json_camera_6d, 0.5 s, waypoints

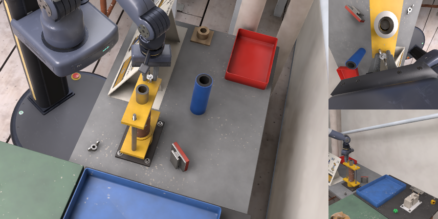R -44 -100 1357, -7 55 83, -100 2 -9, 20. Base. Camera 2080, 6 -55 -83
{"arm": {"position": [-0.044, -0.100, 1.357], "rotation": [0.067, 0.835, -0.547, -0.995, 0.018, -0.095], "gripper": 0.020}, "base": [0.000, 0.000, 0.000]}

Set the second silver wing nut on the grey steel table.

{"arm": {"position": [-0.044, -0.121, 1.322], "rotation": [0.014, 0.835, -0.550, -0.997, -0.027, -0.067], "gripper": 0.000}, "base": [0.000, 0.000, 0.000]}
